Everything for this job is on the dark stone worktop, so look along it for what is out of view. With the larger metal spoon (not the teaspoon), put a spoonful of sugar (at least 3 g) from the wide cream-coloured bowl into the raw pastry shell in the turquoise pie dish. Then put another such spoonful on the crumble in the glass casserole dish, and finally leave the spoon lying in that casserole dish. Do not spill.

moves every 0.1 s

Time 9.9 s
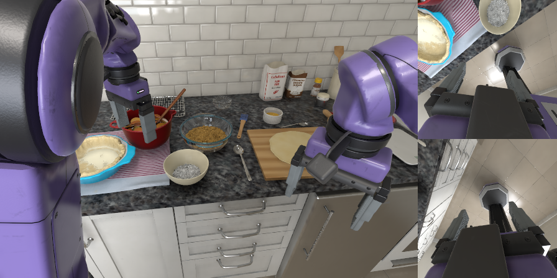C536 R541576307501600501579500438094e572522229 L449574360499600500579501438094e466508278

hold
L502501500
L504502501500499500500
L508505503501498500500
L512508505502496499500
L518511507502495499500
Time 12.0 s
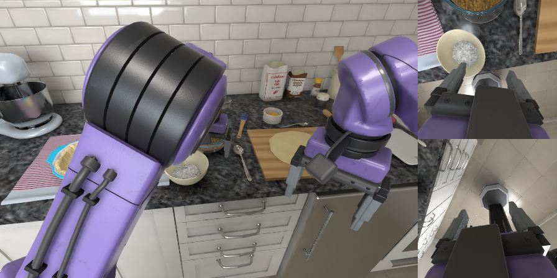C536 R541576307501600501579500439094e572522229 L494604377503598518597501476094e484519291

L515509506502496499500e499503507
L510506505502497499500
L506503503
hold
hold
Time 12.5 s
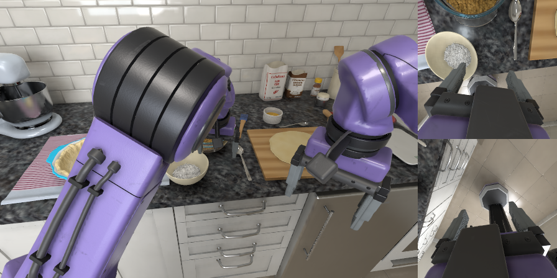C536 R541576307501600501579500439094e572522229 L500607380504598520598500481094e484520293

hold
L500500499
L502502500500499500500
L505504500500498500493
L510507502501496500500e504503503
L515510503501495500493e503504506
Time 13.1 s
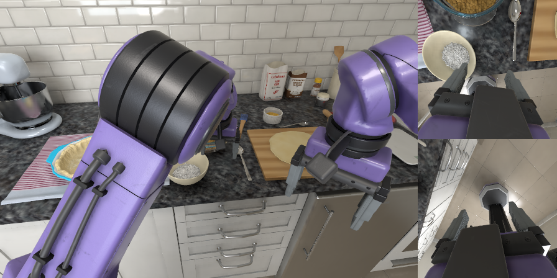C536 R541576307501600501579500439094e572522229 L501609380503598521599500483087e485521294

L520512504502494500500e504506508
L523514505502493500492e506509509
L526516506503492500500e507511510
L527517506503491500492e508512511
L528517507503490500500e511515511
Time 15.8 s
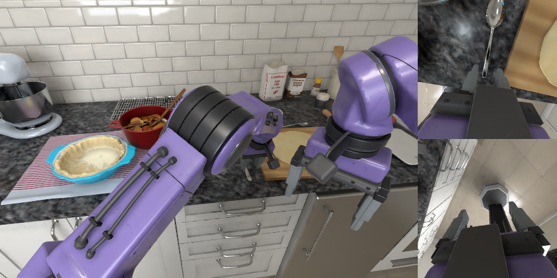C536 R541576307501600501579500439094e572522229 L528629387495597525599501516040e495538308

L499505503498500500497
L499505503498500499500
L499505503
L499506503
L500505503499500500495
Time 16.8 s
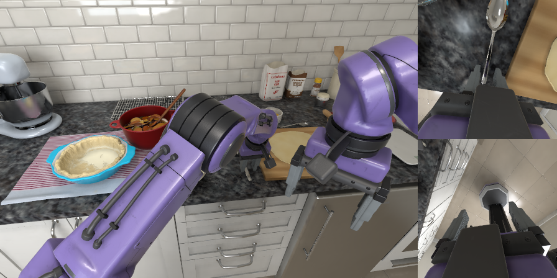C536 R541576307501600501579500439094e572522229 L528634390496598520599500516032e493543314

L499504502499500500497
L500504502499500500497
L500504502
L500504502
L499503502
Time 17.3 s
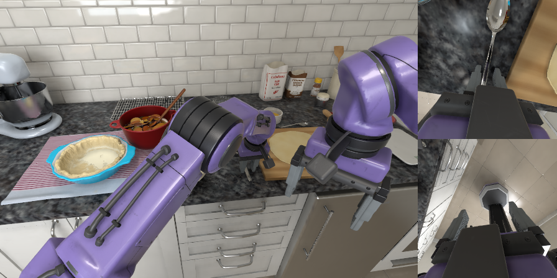C536 R541576307501600501579500439094e572522229 L527636391496598519599500517029e493545315

L499503502
L499503502
hold
L500501501
L500501500
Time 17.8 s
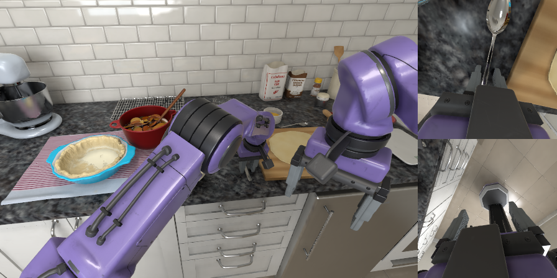C536 R541576307501600501579500439094e572522229 L527637392496598519599500517029e493546316

L500501500
L500501500
L500501500
hold
L500501500
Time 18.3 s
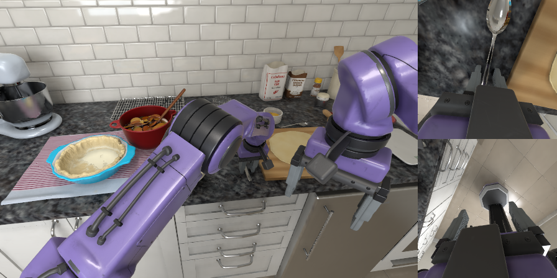C536 R541576307501600501579500439094e572522229 L527638392496598519599500517029e493547316

L500501500
L500501500
L500501500
hold
L499502500
hold
L500500500
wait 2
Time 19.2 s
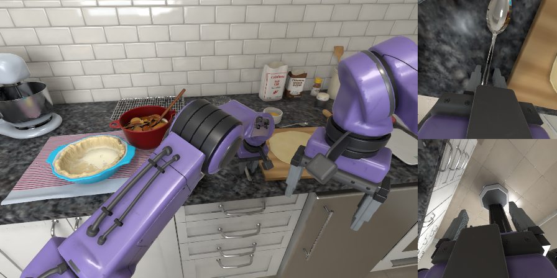C536 R541576307501600501579500439094e572522229 L527638392496598519599500517029e493547317

hold
hold
hold
L499500500500500500491
hold
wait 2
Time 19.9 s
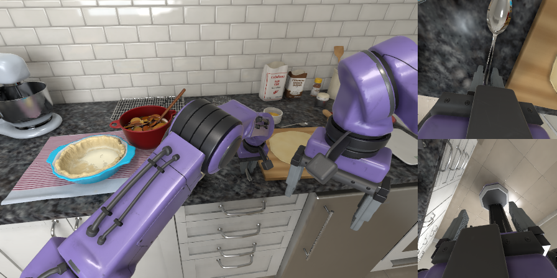C536 R541576307501600501579500439094e572522229 L527638392497598519599500517020e493547317

L500500500500500500490
hold
L500500500500500500495
L500500500500500500495
L500500500500500500495
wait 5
L500499500
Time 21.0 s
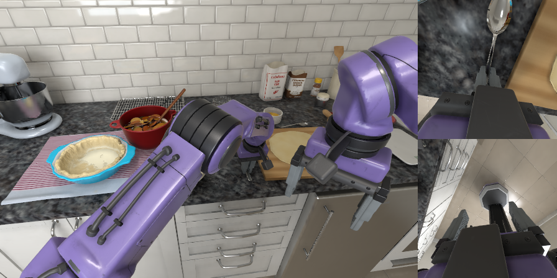C536 R541576307501600501579500439094e572522229 L527638392496598519599500517010e493547317

L500496499
L500492499
L500486499
L499481499
L498474498499501500500
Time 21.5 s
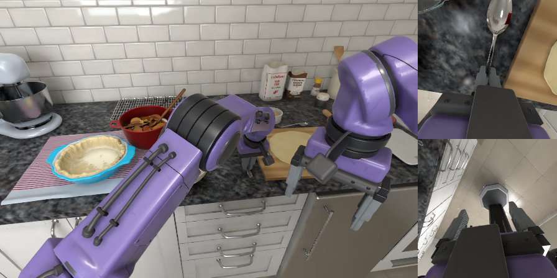C536 R541576307501600501579500439094e572522229 L527634391497598519599500517010e492544315

L495468496499502500500
L491463492498504500500
L486461488497506500500
L478461483494508500500
L470464479492509500500
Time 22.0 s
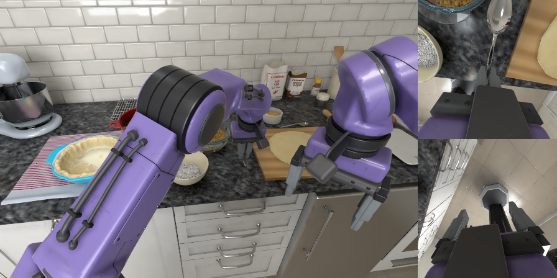C536 R541576307500600501579500439094e572522229 L520616386499599514600500508010e485533311

L464469476490510500500
L460475475490511500500
L460480474489511501500
L460483474489511501500
L460485475488510502500
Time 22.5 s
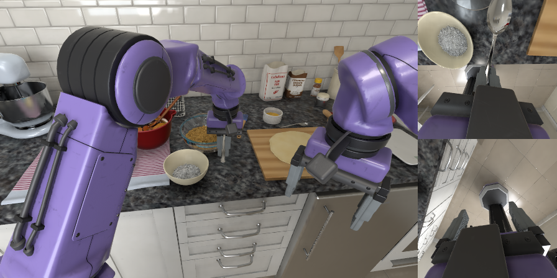C536 R541576307500600501579500439094e572522229 L502605375500600498600500490010e470520307

L460486477488510502500
L459487479488510502500
L459487480487510502500
L460488481487510503500
L462489482486509504500
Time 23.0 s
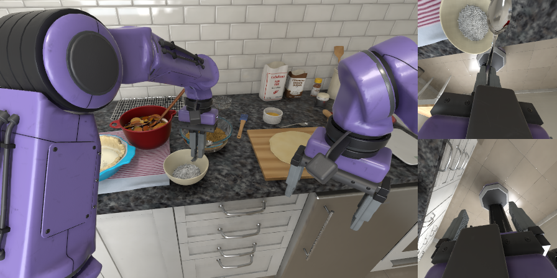C536 R541576307501600501579500439094e572522229 L483598366494598479597500474010e457516305

L464491483486509505500
L466492484485509505500
L468492486485509506500
L469493488485509506500
L473495489486508506500
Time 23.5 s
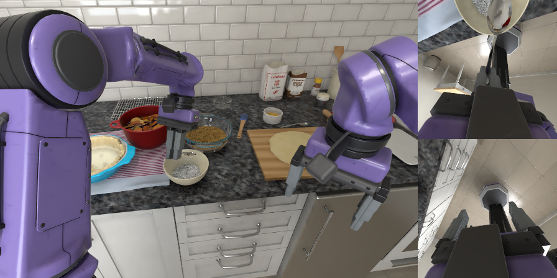C536 R541576307501600501579500439094e572522229 L468594359482589459592500461010e452517308

L477496491488507506500
L481497492489506506500
L485498494491505505500
L490499496494503503500
L493499498496502502500
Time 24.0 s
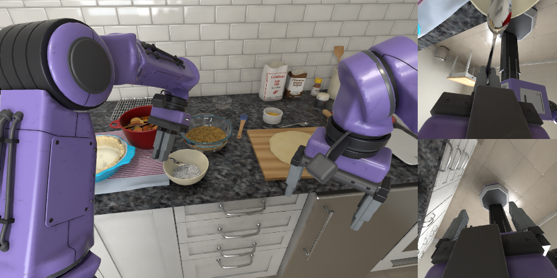C536 R541576307501600501579500439094e572522229 L460593357472581448589501454010e452519310

L496499499
L498500499498501501500
hold
hold
hold
hold
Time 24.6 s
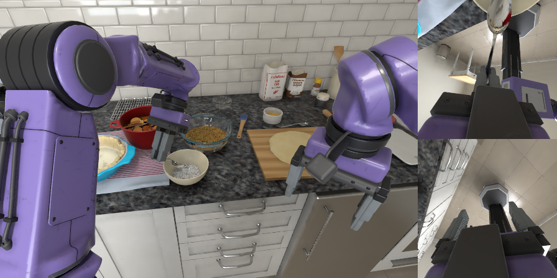C536 R541576307501600501579500439094e572522229 L460593356471579447588500453010e453519311

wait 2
L500500501
L501502501499500501500
L501503501
L501504502498500501500
L501504502498500501500
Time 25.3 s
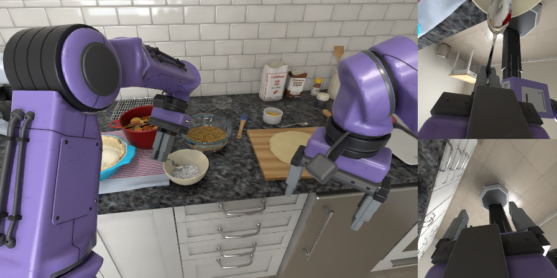C536 R541576307501600501579500439094e572522229 L460594357470578446588501453010e454521313

L501505502498500501500
L501505502498500501500
L501505502498500501500
L502505502498500501500
L501505501498500501500
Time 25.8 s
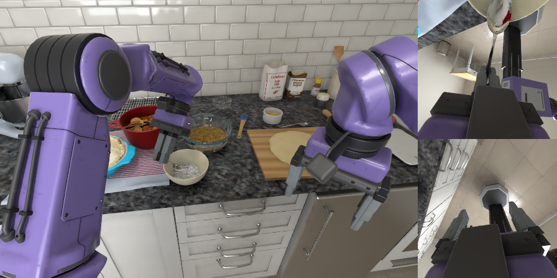C536 R541576307501600501579500439094e572522229 L460597358469576443588501453010e456523316

L501505502498500501500
L501505502497500501500
L502506502497500502500
L502506502
L501505502498500502500
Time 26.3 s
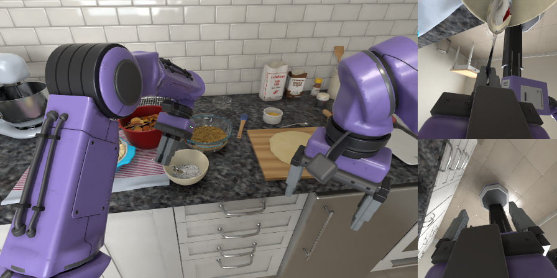C536 R541576307501600501579500439094e572522229 L461599359467573440588501453010e458526319

L501505502498500501500
L500505501497500501500
L500505502498500501500
L501505502498500501500
L502505502498500501500
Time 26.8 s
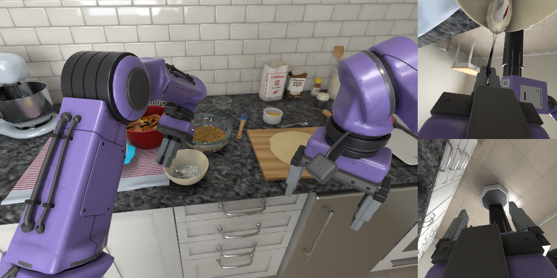C536 R541576307501600501579500439094e572522229 L461602360466570437588501453010e460529321

L501506501498500501500
L501506501
L501506501
L501506501
L500507501501500500500
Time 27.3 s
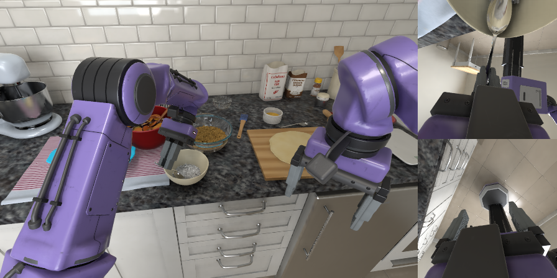C536 R541576307501600501579500439094e572522229 L462604361465568436588501453010e461532323

L500507502
L501507502502500499500
L501506502503500498500
L501506501505500497500
L501507501506500497500
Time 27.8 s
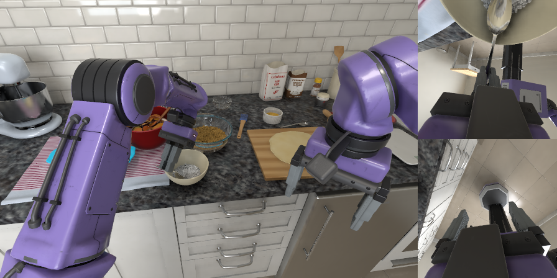C536 R541576307501600501579500439094e572522229 L462608361466571438588501453010e460532323

L501507500506500497500
L501508500507500496500
L501507501507500496500
L501507502507500496500
L501507502507500496500
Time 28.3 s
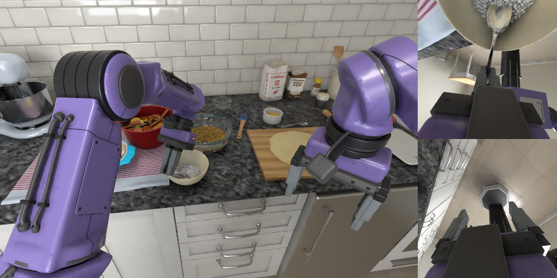C536 R541576307501600501579500439094e572522229 L463612362471579446588501453010e457529321

L501506502507500497500
L501505502507500497500
L502505503506500497500
L502505504506500496500e490496497
L502505504506500496500
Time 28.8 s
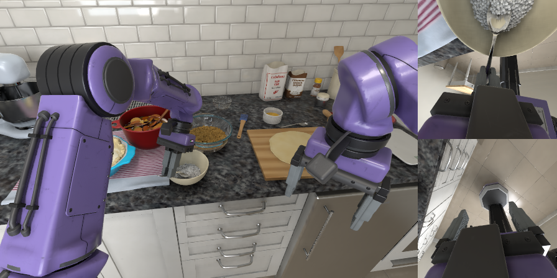C536 R541576307501600501579500439094e572522229 L463615363475586455588501453010e454526319

L502504503507500497500
L502503503507500497500
L502503503506500497500
L502503504506500497500
L502503504506500497500
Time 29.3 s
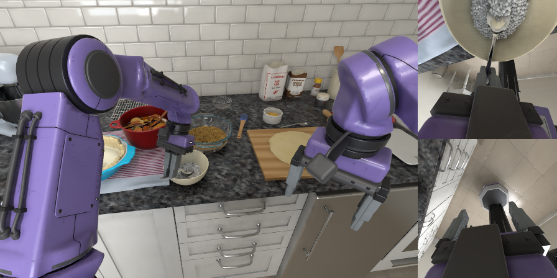C536 R541576307501600501579500439094e572522229 L464617365480591464588501453010e451524317

L502502504506500497500
L503501504506500496500
L502501503506500497500
L502501503506500497500
L502502502506500497500
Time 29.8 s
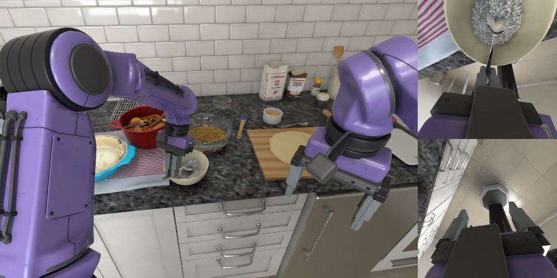C536 R541576307501600501579500439094e572522229 L465618367485595473588501453010e449522315

L502502502507500496500
L501502502507500496500
L500500502507500496500
L500500501507500497500
L501500501507500497500
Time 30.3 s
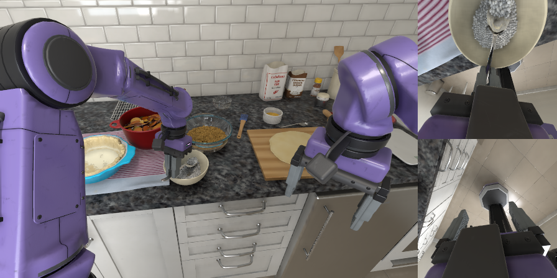C536 R541576307501600501579500439094e572522229 L465619368491598483588501453010e446519311

L501501501507500497500
L500500500506500496500
L499500499507500496500
L499499499507500496500
L499499498507500497500
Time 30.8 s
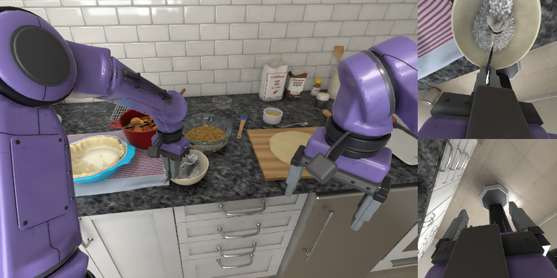C536 R541576307501600501579500439094e572522229 L465619368496600493588501453010e442516307

L500499497506500497500
L499499498506500497500
L499499498506500497500
L499499497506500497500
L499499497506500496500e500494488
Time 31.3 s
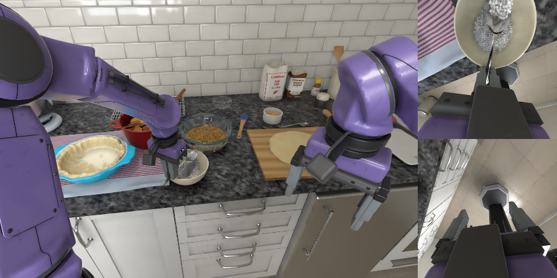C536 R541576307501600501579500439094e572522229 L465619367501600503588501453010e439514302

L499499497506500496500e508492487
L499499497506500497500e516491485
L499499496506500497500e520492485
L498499496506500497500e520493485
L498499497506500497500e519494486
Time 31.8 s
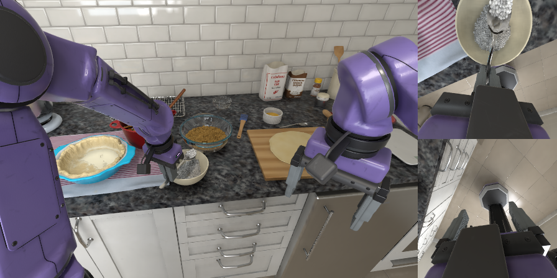C536 R541576307501600501579500439094e572522229 L464619365507599514588500453010e446511295

L498499497505500497500e517496487
L498499497505500498500e515497489
L499499498504500498500e512497490
L499499498504500498500
Le506499495
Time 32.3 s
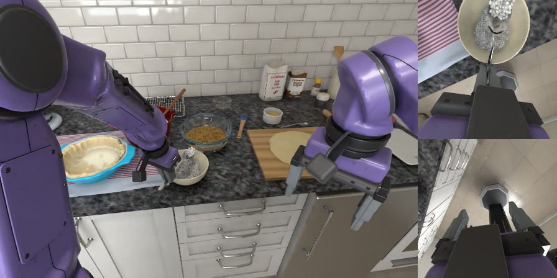C536 R541576307501600501579500439094e572522229 L464619364511597521588500453010e452509290

L499499499502500499500
hold
hold
hold
L500500500
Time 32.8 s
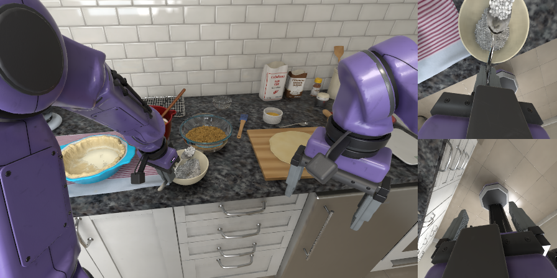C536 R541576307501600501579500439094e572522229 L464618364512597523588500453010e453509289

hold
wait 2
L499499500
L498499500
L496499500e503500499
L494499499e504500499
